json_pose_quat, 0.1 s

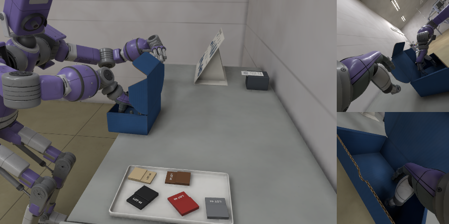R 569 -69 797, 1 1 -100, 92 40 1, 61, tips 14 9 124, 23 86 125, 6 85 125, -10 41 65. L 631 196 953, 26 -64 -72, -19 70 -69, 52, tips 15 -13 124, 24 -80 125, 6 -80 125, -10 -40 66. Base. Camera 849 -1053 1300, -13 90 -41, 99 14 1
{"right": {"position": [0.569, -0.069, 0.797], "rotation": [0.001, 0.548, 0.836, 0.006], "gripper": 0.061, "thumb": [0.014, 0.009, 0.124], "index": [0.023, 0.086, 0.125], "middle": [0.006, 0.085, 0.125], "ring": [-0.010, 0.041, 0.065]}, "left": {"position": [0.631, 0.196, 0.953], "rotation": [0.090, -0.137, 0.917, -0.363], "gripper": 0.052, "thumb": [0.015, -0.013, 0.124], "index": [0.024, -0.080, 0.125], "middle": [0.006, -0.080, 0.125], "ring": [-0.010, -0.040, 0.066]}, "base": [0.000, 0.000, 0.000]}

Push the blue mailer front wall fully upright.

{"right": {"position": [0.563, -0.072, 0.778], "rotation": [-0.003, 0.549, 0.836, -0.001], "thumb": [0.015, 0.010, 0.125], "index": [0.023, 0.085, 0.125], "ring": [-0.010, 0.040, 0.064]}, "left": {"position": [0.658, 0.215, 0.927], "rotation": [0.051, -0.189, 0.947, -0.255], "index": [0.024, -0.081, 0.125]}}
